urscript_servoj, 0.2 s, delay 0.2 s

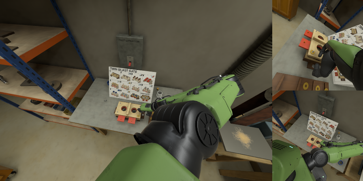R joints -58 70 121 -20 56, 255 -331 91, 0 0 -100, 96 29 0, 16, tips 17 25 106, 17 69 108, 7 43 74, -10 40 66. Torso joints 888. Base. Head -49 52. Camera 100 -57 776, 41 -47 -78, -75 -66 0
servoj([-1.0098, 1.2169, 2.1122, -0.3575, 0.9750])
rq_move(212)
set_thumb([0.017, 0.025, 0.106])
set_index([0.017, 0.069, 0.108])
set_middle([0.007, 0.043, 0.074])
set_ring([-0.010, 0.040, 0.066])
set_torso([0.888])
set_base([0.000, 0.000, 0.0000])
set_head([-0.8495, 0.9004])

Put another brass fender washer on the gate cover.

servoj([-1.0098, 1.0838, 1.9902, -0.2666, 0.8955])
set_thumb([0.017, 0.025, 0.107])
set_middle([0.007, 0.044, 0.074])
set_ring([-0.010, 0.040, 0.065])
set_base([0.000, 0.000, -0.0005])
